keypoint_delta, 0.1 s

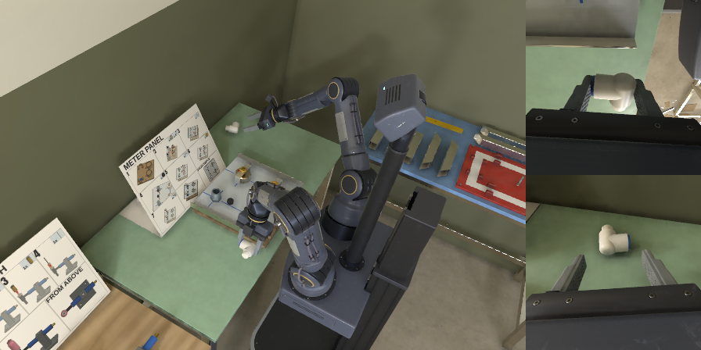R 61 1239 1562, -82 55 15, 19 0 98, 78. L 74 1215 884, -14 97 -20, 83 1 -56, 56. Base. Camera 1296, 7 70 71, 99 -10 0

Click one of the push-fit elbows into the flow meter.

R500500500 L502485501470500502506500513 B500500500
